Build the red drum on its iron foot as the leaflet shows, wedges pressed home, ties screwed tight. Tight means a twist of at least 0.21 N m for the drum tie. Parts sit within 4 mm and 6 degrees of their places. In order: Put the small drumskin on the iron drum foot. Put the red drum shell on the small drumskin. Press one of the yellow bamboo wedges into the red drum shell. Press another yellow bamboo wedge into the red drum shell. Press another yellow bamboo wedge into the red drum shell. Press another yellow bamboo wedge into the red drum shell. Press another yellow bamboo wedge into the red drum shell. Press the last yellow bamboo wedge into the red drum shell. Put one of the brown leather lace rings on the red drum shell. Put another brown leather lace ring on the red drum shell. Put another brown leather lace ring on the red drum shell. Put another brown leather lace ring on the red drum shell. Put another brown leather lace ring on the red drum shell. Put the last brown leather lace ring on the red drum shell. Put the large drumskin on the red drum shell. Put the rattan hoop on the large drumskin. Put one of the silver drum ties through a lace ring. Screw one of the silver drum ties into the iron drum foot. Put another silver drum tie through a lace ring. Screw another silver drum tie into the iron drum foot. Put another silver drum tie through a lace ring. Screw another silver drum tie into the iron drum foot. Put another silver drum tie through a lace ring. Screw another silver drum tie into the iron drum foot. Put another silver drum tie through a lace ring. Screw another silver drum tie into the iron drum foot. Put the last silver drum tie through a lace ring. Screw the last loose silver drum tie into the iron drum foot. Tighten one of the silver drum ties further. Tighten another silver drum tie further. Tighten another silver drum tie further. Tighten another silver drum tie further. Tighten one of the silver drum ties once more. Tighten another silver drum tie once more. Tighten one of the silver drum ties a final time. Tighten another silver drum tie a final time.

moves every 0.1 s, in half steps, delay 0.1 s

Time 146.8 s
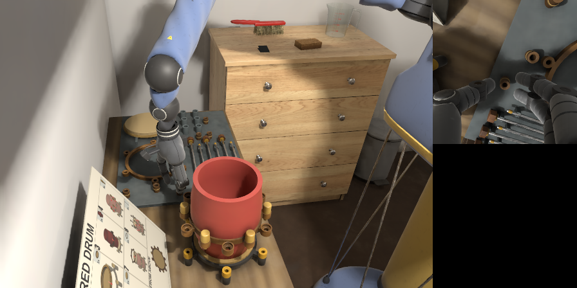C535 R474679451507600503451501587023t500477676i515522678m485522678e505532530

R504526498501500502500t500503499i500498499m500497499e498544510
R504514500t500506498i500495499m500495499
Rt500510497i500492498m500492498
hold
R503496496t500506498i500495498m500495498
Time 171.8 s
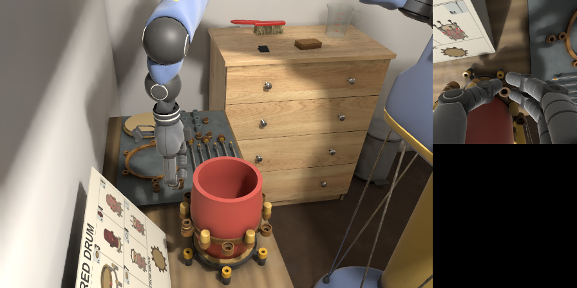C535 R480649420507600499508500600007t500484676i515510676m485517678e502522517

R516514492
hold
R502496499499500498500
hold
hold
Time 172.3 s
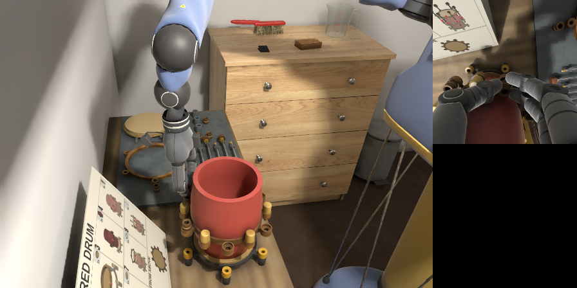C535 R483652419508600499509501600007t500484676i515510676m485517678e502524517

R502502499
R503508501
R503510501
R502508499
R502506499
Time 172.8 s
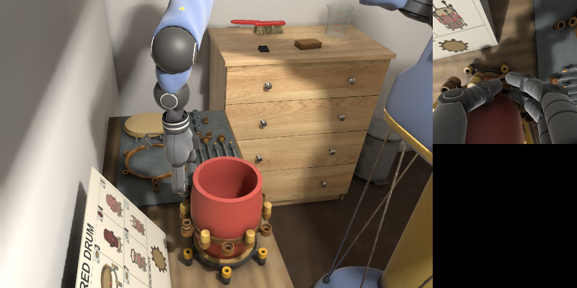C535 R483654419509600499509501600007t500484676i515510676m485517678e502525517

R504506498
hold
R504500498
R502498499
hold
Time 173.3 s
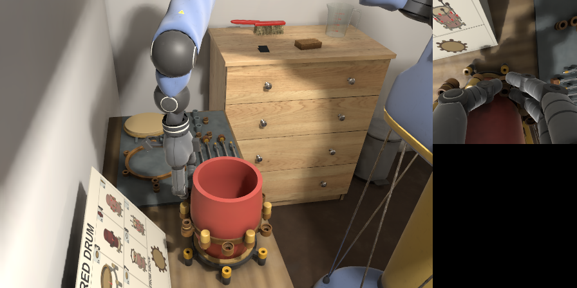C535 R483655419508600499509501600007t500484676i515510676m485517678e502526517

Rt500503499m500493497
Rt500501500m500497499
R504496498t500499500i500501500m500501500
Rt500498500i500502500m500502500
Rt500497499i500504500m500504500
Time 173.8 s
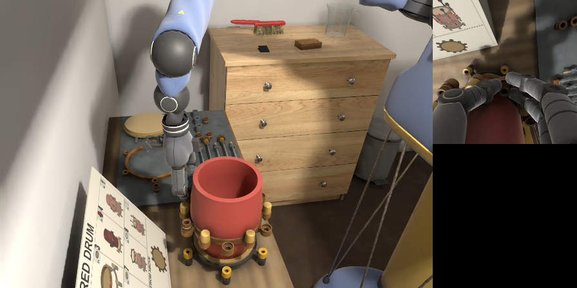C535 R483655419509600499509501600009t500483676i515511676m485518678e502526517

Rt500496500i500505500m500504500
Rt500489500i500513502m500510500
Ri500513502m500508500
Ri500511502
hold
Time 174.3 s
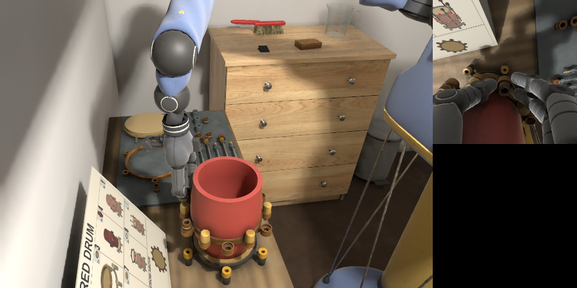C535 R483655419509600499509501600031t500472676i515524677m485528678e502526517

R502494499
R496474502i500502500
R490458507500504500500
R483468520500518500500
R478490532500534500500
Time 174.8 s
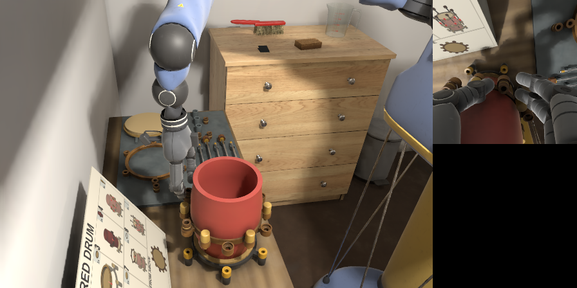C535 R481650421508600498512501599035t500471676i515528678m485529678e503523520

R475510540499542498500
R474520541500544500500
R475524540500546500500e508526537
R478524536500546500500
R479522538500544500500
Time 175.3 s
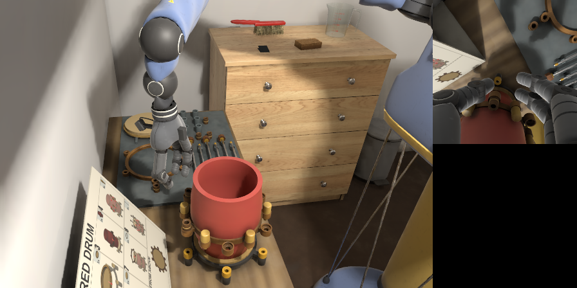C535 R474654431508600495550501587036t500471676i515529678m485529678e505529531

R477522539501544502500
R477524539501544502500
R477524539500544500500
R477522539500544500500
R479522538500544500500
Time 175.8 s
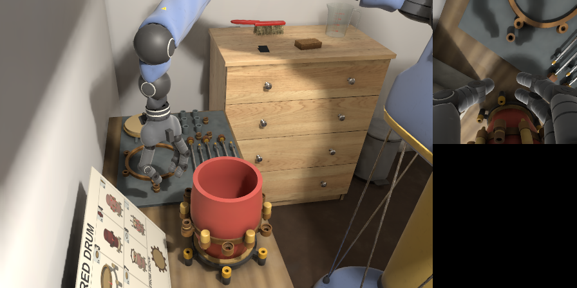C535 R467661442506600492581500559036t500471676i515529678m485529678e508537540

R479522538501546502500
R477522539501546502500e510520524
R478522536500544500500
R478522536500544500500
R481530537503540501500
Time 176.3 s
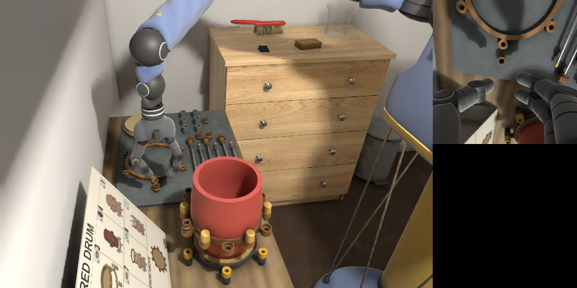C535 R460668453503600491598499521036t500471676i515529678m485529678e511543547

R482536531501536502500
R489536517501522502500
R498534505500508500500
R504518498
hold
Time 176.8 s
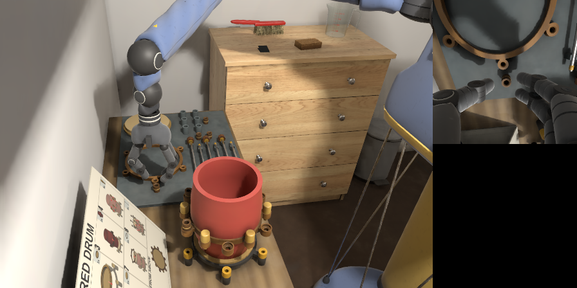C535 R457678459502600491600498499036t500471676i515529678m485529678e512549549

R503496501501500502500
hold
R502500499t500503500i500496500m500495499
R502510499498500501500t500511500i500489500m500487499
R504520498i500489500
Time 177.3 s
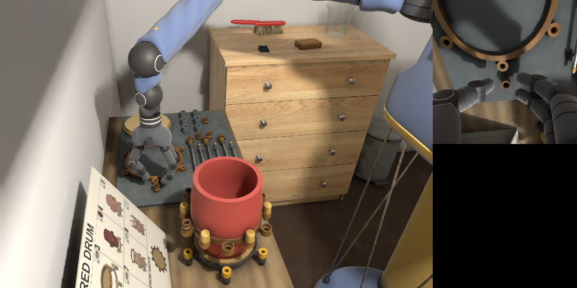C535 R457678459501600491600499499032t500472676i515527678m485527678e512550549

R503524501497500499500t500504500i500497500m500497500
R502520499496500500500t500503499i500497499m500498499
R502512499t500506498i500495499m500495499
Rt500509497i500492498m500492498
hold
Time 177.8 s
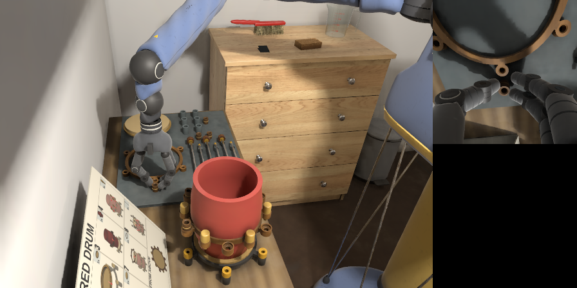C535 R457684459501599489600499499012t500482675i515517677m485517677e512553550

Rt500507498i500496499m500493498
Rm500492497
R502494499i500498499
R502482499m500491497
R502468499e497482499
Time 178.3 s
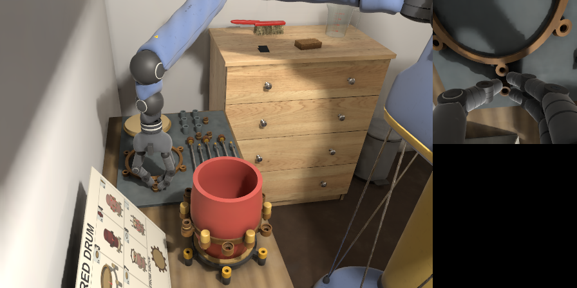C535 R457683459501599489600499499007t500484675i515511676m485517678e513553550

R502462499i500499500
R504464498
R504476498
hold
hold
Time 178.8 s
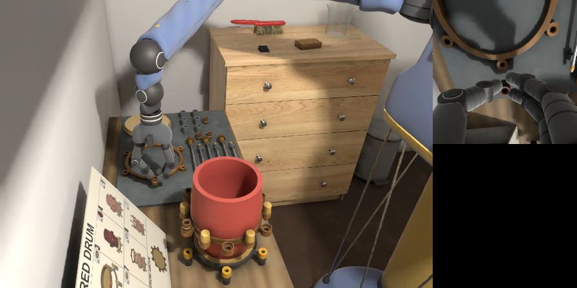C535 R457676459501599489600499499007t500484675i515510675m485517678e513548551

hold
R524484490500494500500
R549468482501488502500
R570454473501482502500
R582450471502480499500
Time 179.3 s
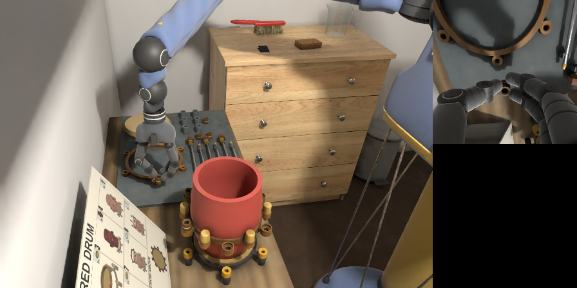C535 R463672456501599489600500505007t500484675i515510675m485517678e514546553

R587448469502478499500
R588448466502478499500e501470502
R589448468501478497500e500472496
R589446468501478497500e499470494
R589448468501478497500
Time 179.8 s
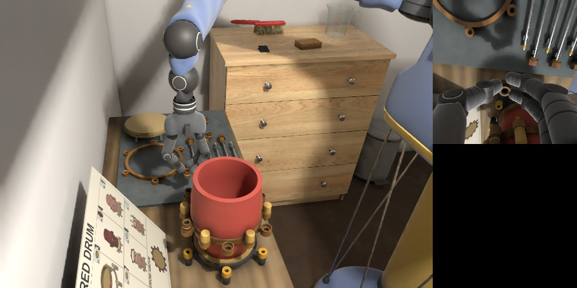C535 R486659448502599490597500525007t500484675i515510675m485517678e515538554

R588448466502478499500
R581460461502480499500
R568474458501484497500
R541498461501490497500
R518514469
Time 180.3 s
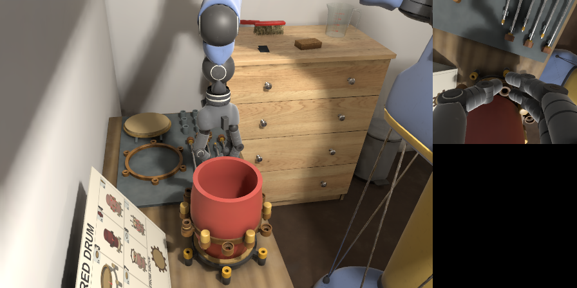C535 R507649438504600491591500541007t500484675i515510675m485517678e512534547

R504514482
hold
Rm500490497
R504496498
hold
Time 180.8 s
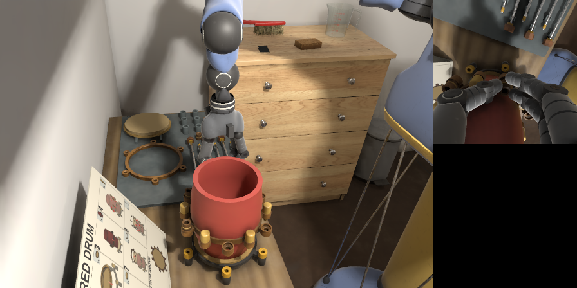C535 R507651435504600491591500542007t500484675i515510675m485517678e510535545

hold
hold
R503498496
hold
hold
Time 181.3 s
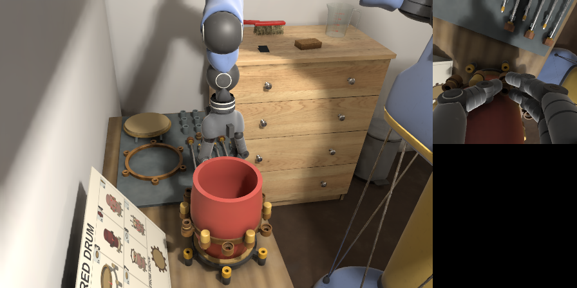C535 R507651435504600491591500542007t500484675i515510675m485517678e510535545

hold
R503504501
R503510501
R503514501503500501500
R502510499e497502495
R501504497
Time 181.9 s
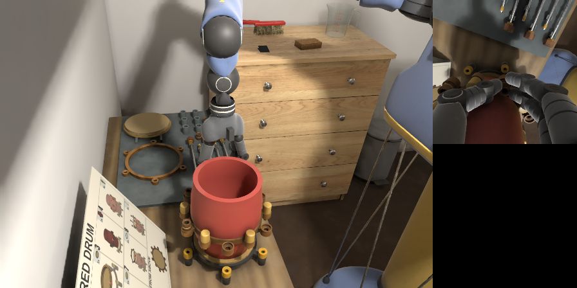C535 R507654435504600492591499542007t500484675i515510675m485517678e510536544

R504500498
hold
hold
R502498499
hold
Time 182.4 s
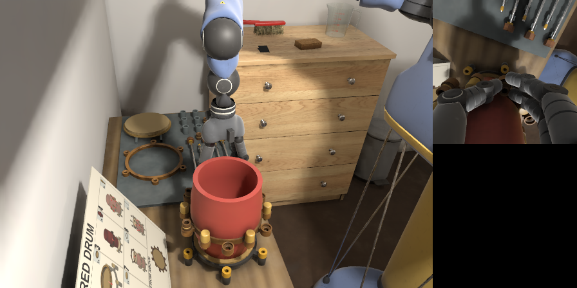C535 R507654435504600492591499542007t500484675i515510675m485517678e510536544

Rt500503499m500495498
Rt500500499m500499500
R502496499t500498500i500502500m500502500
Rt500497500i500503500m500503500
Rt500497500i500505500m500504500
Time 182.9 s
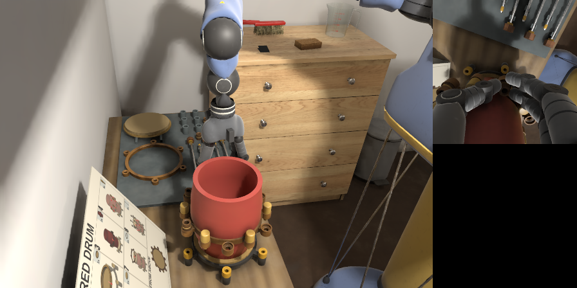C535 R507654435504600492591499542011t500482675i515511675m485519678e510536544

Rt500492500i500511501m500507500
Rt500490501i500513502m500508500
Ri500512502
Rt500495501
Ri500504501
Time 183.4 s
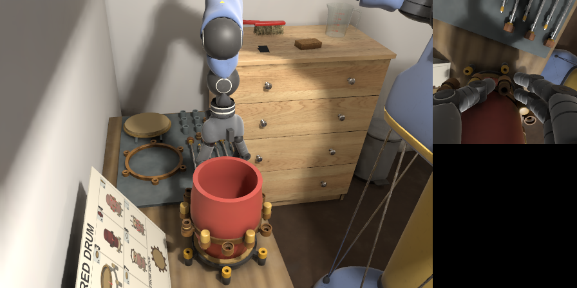C535 R507654435504600493591499542033t500471676i515526677m485528678e510536544

R503486501
R502464508i500502501e510472520
R500458531500508500500e522448534
R497474564500520500500i500501500e537460564
R494496589500530500500e548494590
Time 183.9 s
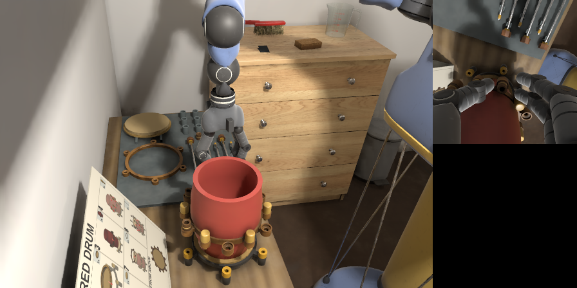C535 R507648443503600492593500536035t500470677i515528678m485528678e514528551

R491512601499536498500e556518601
R491518601499536498500e559524593
R493520600502536499500e562524594
R493518600503538501500e564524586
R493518600501538502500e570522583
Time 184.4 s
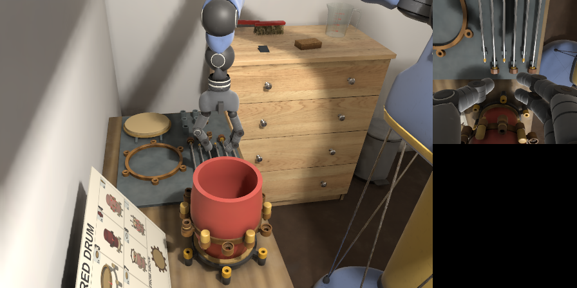C535 R504653470501600491600499502035t500470677i515528678m485528678e530533576

R493518600500536500500
R492518603502536499500
R492520603503536501500
R491520601501538502500e577520566
R491520601500538500500
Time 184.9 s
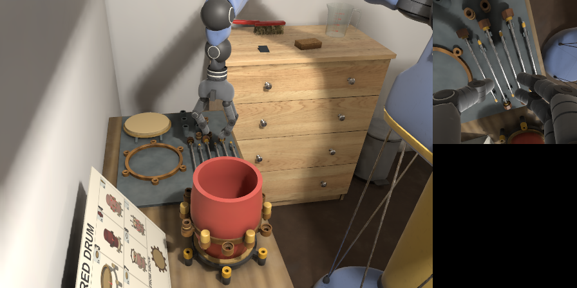C535 R502659499498600491595499468035t500470677i515528678m485528678e551539596

R491518601502536499500
R493518600503536501500
R491518601503538501500
R491518601501538502500
R492518603501536502500
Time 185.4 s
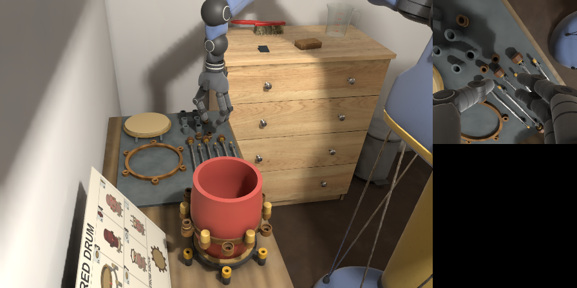C535 R499665527496600492578498437035t500470677i515528678m485528678e570545609

R493518600501536502500
R493518600503538501500e554508526
R493522596502536499500e544504520
R493526587500532500500
R495532565501524502500
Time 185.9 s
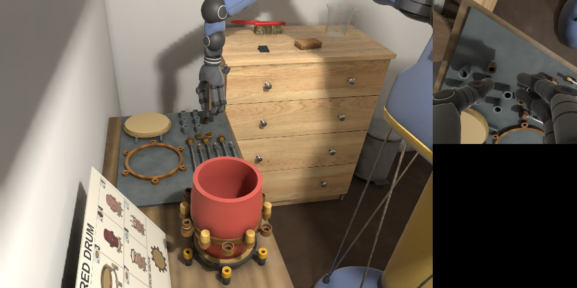C535 R496672553495600494553498415035t500470677i515528678m485528678e584547616

R499534532
R501526506
R501510497
hold
hold
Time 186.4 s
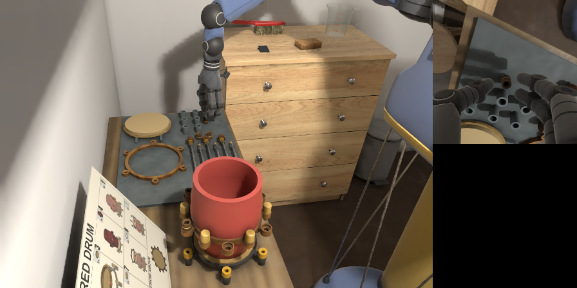C535 R496678558494600495549499413035t500470677i515528678m485528678e585549616

hold
hold
R503510496500502500500t500504500i500496500m500496500
R504524495503502501500t500512500i500488500m500488500
R504528495503502501500t500512500m500488500
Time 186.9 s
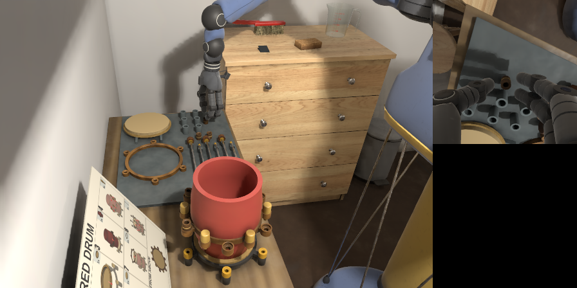C535 R496680558493600496549500413027t500475677i515525678m485524678e584549615

R503522496t500501500i500499500m500499500
R503512496500502500500t500504499i500497499m500496499
R504502498t500508497i500494498m500494498
Rt500512496i500490497m500490497
Ri500493498
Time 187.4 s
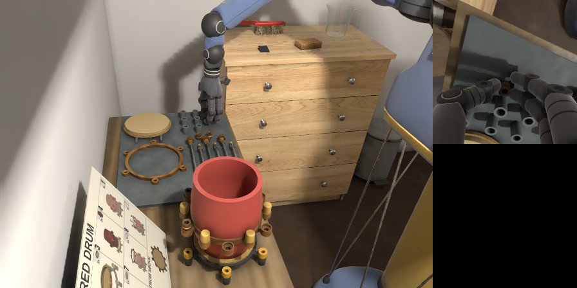C535 R496684557494600496548500412009t500484675i515514676m485518678e582550615

hold
R502494499t500506498m500491497
R502482499
R501468497i500499500
R503460496
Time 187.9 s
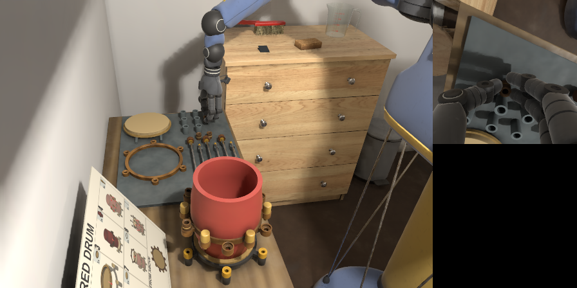C535 R496681557493600496548500412007t500485675i515511675m485518678e584549615

R504464498
R502478499
hold
hold
hold
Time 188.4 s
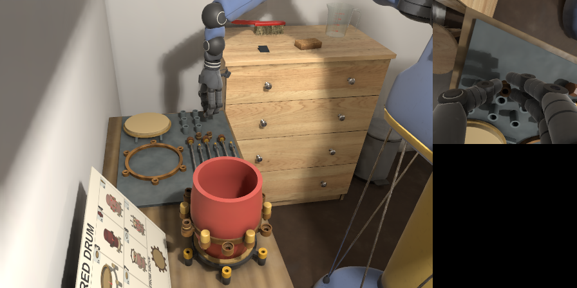C535 R496677557493600496548500412007t500485675i515510675m485518678e585549616

hold
hold
R504494498
hold
R503496501
hold
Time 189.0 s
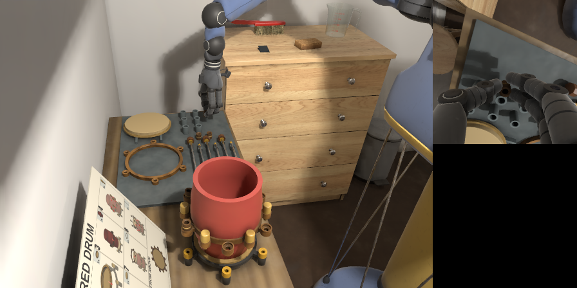C535 R496676557493600496548500412007t500485675i515510675m485518678e585549616

R502496499
hold
R505494484
R514488461501496502500
R523482434501492502500
R530476413500492500500e469492489
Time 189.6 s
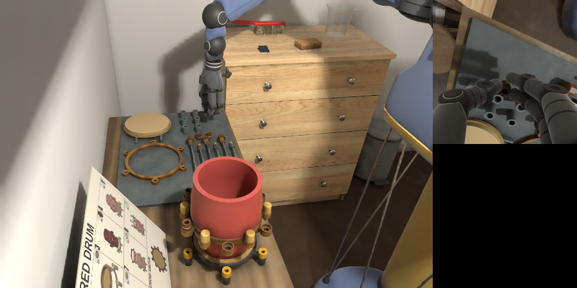C535 R498675552493600496549500413007t500485675i515510675m485518678e583549615

R532476400499492498500e458490483
R531474399499490498500e456492480
R533476402499490498500e454494476
R535474401500490500500m500490497e450490472
R534476399500490500500e443488468
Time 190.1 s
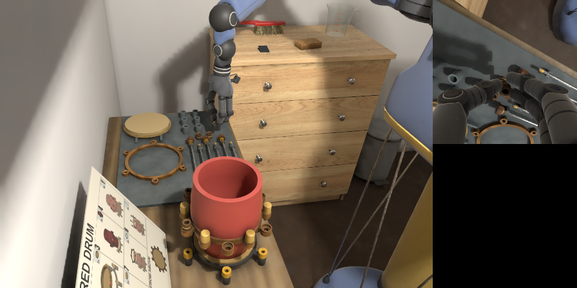C535 R506669526494600496556500417007t500485675i515510675m485518678e571546609

R534476399499490498500
R534474399499490498500
R534474399499490498500
R534476399499490498500e432488451
R534476399497490499500e431484443
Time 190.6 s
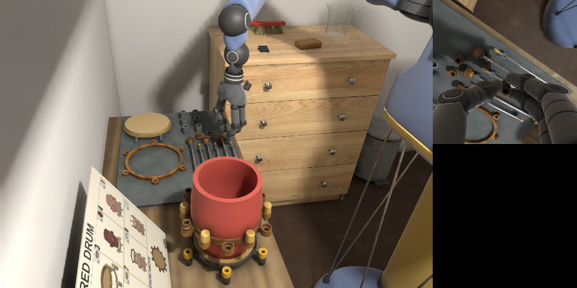C535 R514663499494600495564500423007t500484675i515510675m485518678e551543597

R534474399497490499500e430484437
R534474399499488498500e427486432
R532476400500488500500e427486427
R532476400500490500500e429488422
R534476399499490498500e432490416
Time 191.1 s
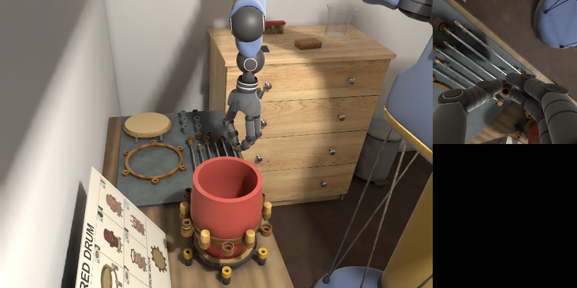C535 R523657472495600495571500430007t500484675i515510675m485518678e529538575

R536476399499490498500e435486412
R534474399500490500500e436482407
R534474399500490500500e440482400
R534476399499490498500e447486397
R534476399497490499500e455486399
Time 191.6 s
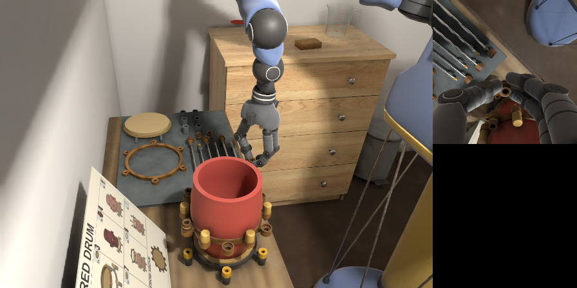C535 R531651445496600494577499437007t500484675i515510675m485518678e511533546

R529482402497490499500e462474396
R520490411500492500500t500506498m500489496e468458397
R506502432500494500500e480474425
R490516458e490504467
R486518482
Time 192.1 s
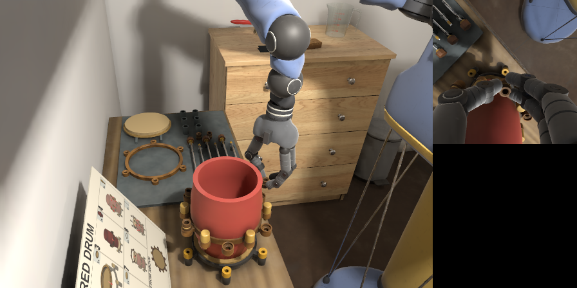C535 R535650423496600494582499442007t500484676i515510675m485517678e503526521

R492508497
R500500500
hold
hold
hold
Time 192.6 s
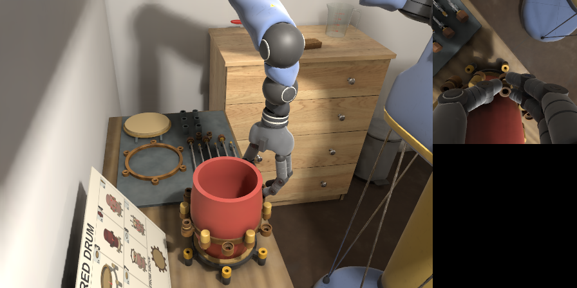C535 R533652422497600493582499442007t500484676i515510675m485517678e503527521

hold
R502500499
R502500499
hold
hold
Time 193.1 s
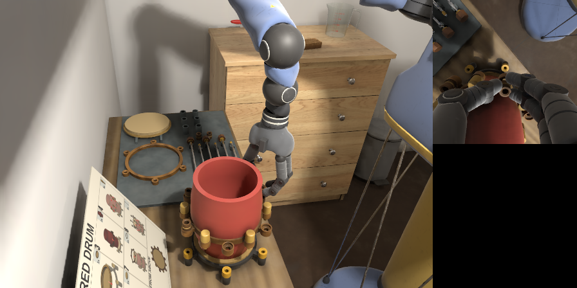C535 R533652422497600493582499442007t500484676i515510675m485517678e503528521

R502504499
R503510501
R503512501
R502510499
R501506497
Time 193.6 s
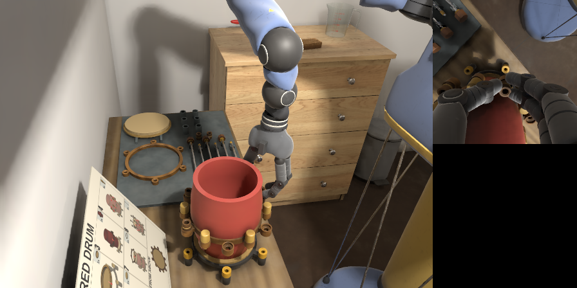C535 R533655422497600493582499442007t500484676i515510675m485517678e502530521

hold
R504498498
hold
Rt500505499m500492497
Rt500502500m500497499
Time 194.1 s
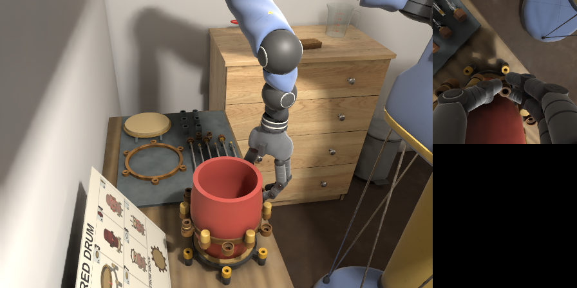C535 R533655422497600493582499442007t500484676i515510675m485517678e502530521

Rt500499500i500501500m500501500
R502496499t500498499i500502500m500502500
Rt500497499i500504500m500503500
Rt500496500i500505501m500504500
Rt500489501i500513502m500510500
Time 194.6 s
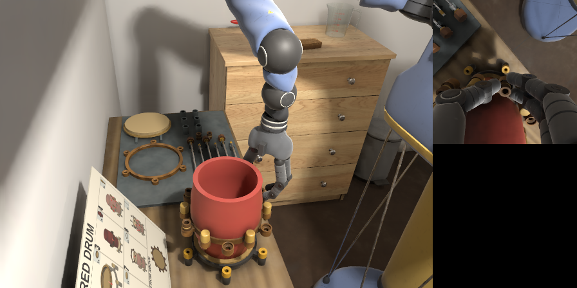C535 R533655422497600493582499442014t500481676i515514676m485521678e502530522

Ri500513502m500508500
Ri500511502
Rt500497500i500506501
hold
Rt500498500i500502500
R504494498
